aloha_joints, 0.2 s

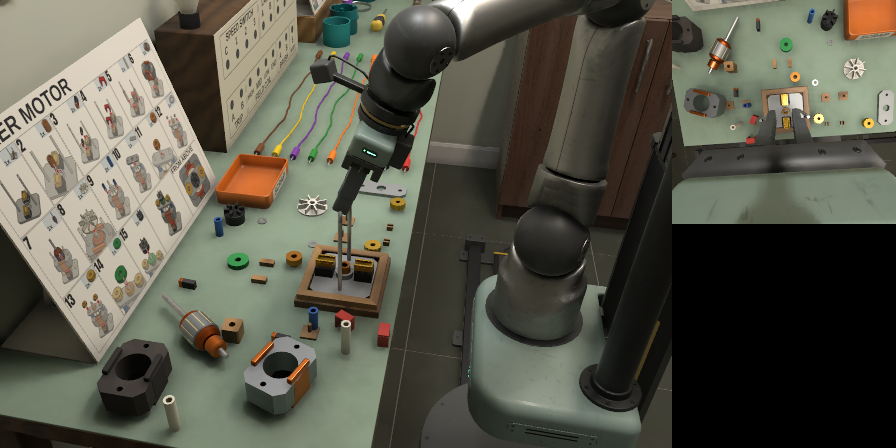R joints -65 -17 -17 112 -21 71 52, 340 198 148, 36 0 -93, 0 -100 0, 22. Torso joints 250. Camera 210 873 597, 17 -80 -58, -98 -20 0
[-1.133, -0.291, -0.304, 1.949, -0.372, 1.235, 0.914, 0.20, 0.250]

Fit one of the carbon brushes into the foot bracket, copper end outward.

[-1.122, -0.192, -0.381, 1.788, -0.279, 1.310, 0.794, 0.20, 0.250]
